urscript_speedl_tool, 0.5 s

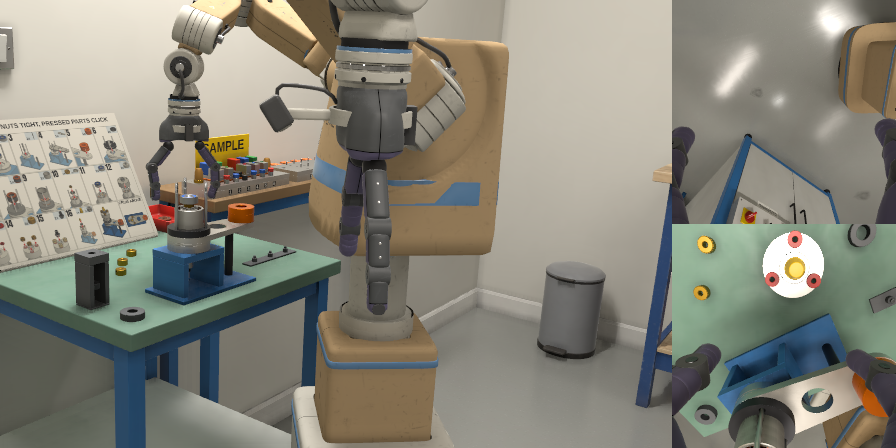R -274 312 1454, 0 100 -1, 90 0 43, 91, tips 0 -54 146, 0 54 147. L 31 187 618, 0 100 0, -13 0 99, 126, tips 0 75 146, 0 -74 147. Base. Camera 473, 1 24 97, 100 -5 0

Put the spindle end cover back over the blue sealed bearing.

speedl(in_tool([0.102, 0.019, 0.106, 0.01, 0.00, -0.02]), a=5) # right
rq_move(71) # right
set_thumb([0.000, 0.000, 0.000]) # right
set_index([0.000, 0.000, 0.000]) # right
speedl(in_tool([0.000, 0.001, -0.001, 0.00, 0.00, 0.00]), a=5) # left
rq_move(0) # left
set_thumb([0.000, 0.000, 0.000]) # left
set_index([0.000, 0.000, 0.000]) # left
set_base([0.000, 0.000, 0.000])
